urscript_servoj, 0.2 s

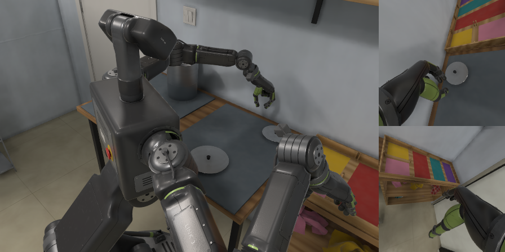R joints 112 104 -77 132 -96 92 -138, 312 -429 1069, 0 0 -100, 96 -29 0, 96, tips 15 -12 123, 21 106 124, 4 106 125, -13 107 122, -28 104 102. L joints 93 33 -93 74 86 -53 11, 632 128 951, -1 0 -100, -85 53 1, 20, tips 15 -29 124, 23 -64 125, 6 -64 125, -10 -40 66, -21 -39 60. Torso joints 379. Base. Camera -167 -668 1611, 39 71 -59, 88 -47 2
servoj([1.9539, 1.8237, -1.3398, 2.3068, -1.6840, 1.6125, -2.4097]) # right
rq_move(0) # right
set_thumb([0.015, -0.012, 0.123]) # right
set_index([0.021, 0.106, 0.124]) # right
set_middle([0.004, 0.106, 0.125]) # right
set_ring([-0.013, 0.107, 0.122]) # right
set_little([-0.028, 0.104, 0.102]) # right
servoj([1.6231, 0.5719, -1.6260, 1.2875, 1.5086, -0.9244, 0.1891]) # left
rq_move(203) # left
set_thumb([0.015, -0.029, 0.124]) # left
set_index([0.023, -0.064, 0.125]) # left
set_middle([0.006, -0.064, 0.125]) # left
set_ring([-0.010, -0.040, 0.066]) # left
set_little([-0.021, -0.039, 0.060]) # left
set_torso([0.379])
set_base([0.000, 0.000, 0.0000])

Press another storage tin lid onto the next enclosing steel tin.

servoj([1.9546, 1.8241, -1.3391, 2.3071, -1.6828, 1.6129, -2.4100]) # right
servoj([1.5630, 0.4150, -1.6144, 1.0786, 1.5053, -0.8826, 0.1306]) # left
set_thumb([0.015, -0.030, 0.124]) # left
set_base([0.000, 0.000, 0.0001])
